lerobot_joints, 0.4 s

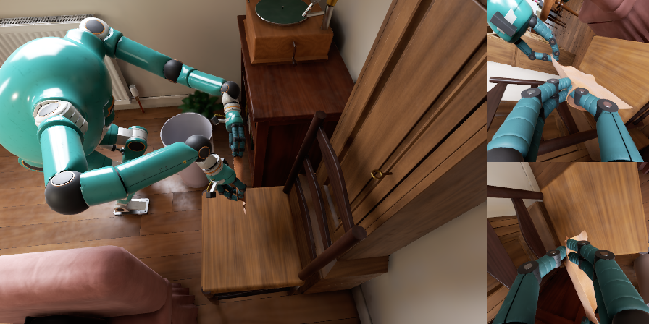R joints 142 98 -107 103 80 -65 -120, 624 -427 725, 42 -17 -89, -83 32 -45, 0, tips 0 -9 147, 12 5 148, -12 7 148. L joints 106 9 -31 50 88 -56 -35, 636 -267 730, 2 -92 -38, -32 36 -88, 0, tips 0 7 146, 12 -3 146, -12 -4 148. Torso joints 193. Camera 601 -813 1502, 6 55 -84, 100 -10 0
{"right_j1.pos": 141.7, "right_j2.pos": 98.2, "right_j3.pos": -106.6, "right_j4.pos": 103.3, "right_j5.pos": 79.7, "right_j6.pos": -65.0, "right_j7.pos": -120.4, "right_grip.pos": 0, "right_thumb_x.pos": 0.0, "right_thumb_y.pos": -8.8, "right_thumb_z.pos": 146.9, "right_index_x.pos": 11.5, "right_index_y.pos": 5.1, "right_index_z.pos": 147.7, "right_middle_x.pos": -11.5, "right_middle_y.pos": 6.7, "right_middle_z.pos": 148.4, "left_j1.pos": 105.7, "left_j2.pos": 9.2, "left_j3.pos": -30.8, "left_j4.pos": 50.2, "left_j5.pos": 88.2, "left_j6.pos": -56.1, "left_j7.pos": -35.4, "left_grip.pos": 0, "left_thumb_x.pos": 0.0, "left_thumb_y.pos": 7.1, "left_thumb_z.pos": 145.8, "left_index_x.pos": 11.5, "left_index_y.pos": -2.9, "left_index_z.pos": 146.0, "left_middle_x.pos": -11.5, "left_middle_y.pos": -4.0, "left_middle_z.pos": 148.2, "t1.pos": 193.3}

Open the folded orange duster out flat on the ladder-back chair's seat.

{"right_j1.pos": 139.0, "right_j2.pos": 93.9, "right_j3.pos": -109.3, "right_j4.pos": 104.0, "right_j5.pos": 62.3, "right_j6.pos": -63.7, "right_j7.pos": -102.3, "right_grip.pos": 0, "right_thumb_x.pos": 0.0, "right_thumb_y.pos": 19.4, "right_thumb_z.pos": 130.4, "right_index_x.pos": 11.5, "right_index_y.pos": -16.2, "right_index_z.pos": 136.4, "right_middle_x.pos": -11.5, "right_middle_y.pos": -16.5, "right_middle_z.pos": 135.5, "left_j1.pos": 107.4, "left_j2.pos": 5.8, "left_j3.pos": -31.7, "left_j4.pos": 42.6, "left_j5.pos": 84.7, "left_j6.pos": -49.9, "left_j7.pos": -31.5, "left_grip.pos": 0, "left_thumb_x.pos": 0.0, "left_thumb_y.pos": -19.1, "left_thumb_z.pos": 130.8, "left_index_x.pos": 11.5, "left_index_y.pos": 14.9, "left_index_z.pos": 136.4, "left_middle_x.pos": -11.5, "left_middle_y.pos": 18.8, "left_middle_z.pos": 135.3, "t1.pos": 193.4}
